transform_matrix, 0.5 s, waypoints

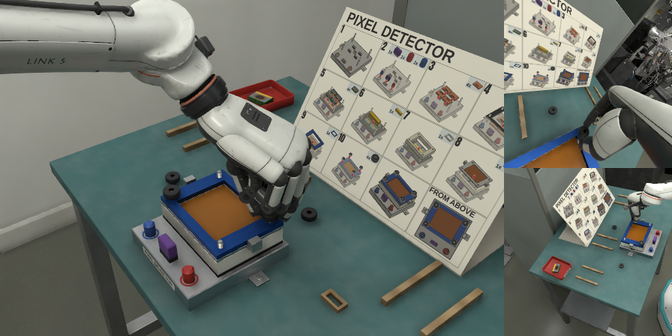R 543 -148 100, 2 0 -100, 42 -91 1, 10, tips 22 44 176, 22 85 179, 9 64 89, -15 61 79, -31 59 72. Base. Camera 68 -517 611, 61 52 -59, 64 -77 -2
matrix: 0.908 0.417 0.022 0.543 0.417 -0.909 -0.003 -0.148 0.018 0.012 -1.000 0.100; gripper: 0.010; thumb: 0.022 0.044 0.176; index: 0.022 0.085 0.179; middle: 0.009 0.064 0.089; ring: -0.015 0.061 0.079; little: -0.031 0.059 0.072
base: 0.000 0.000 0.000

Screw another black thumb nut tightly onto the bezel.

matrix: 0.995 -0.095 0.002 0.541 -0.095 -0.995 -0.002 -0.148 0.002 0.002 -1.000 0.098; gripper: 0.000; thumb: 0.022 0.053 0.174; index: 0.023 0.075 0.176; ring: -0.014 0.061 0.079; little: -0.030 0.059 0.072
